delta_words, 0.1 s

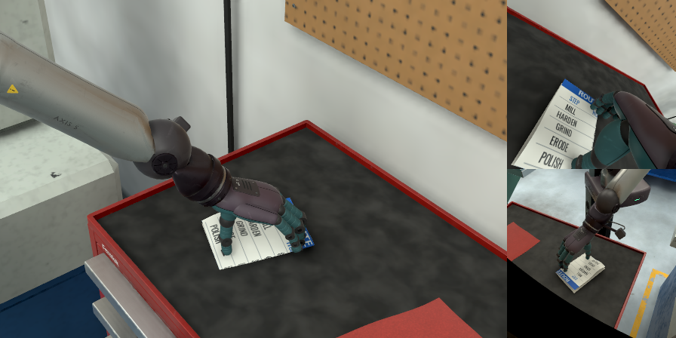R 19 701 751, 11 99 2, 97 -11 20, 85, tips 15 -4 124, 21 97 125, 4 96 125, -13 94 122, -28 94 107. Camera 720, 1 60 80, 100 -1 0

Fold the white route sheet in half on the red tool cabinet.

R right 1 down 6 tipright 2 open 7t500496500i500504500m500505500r500507499l500505498
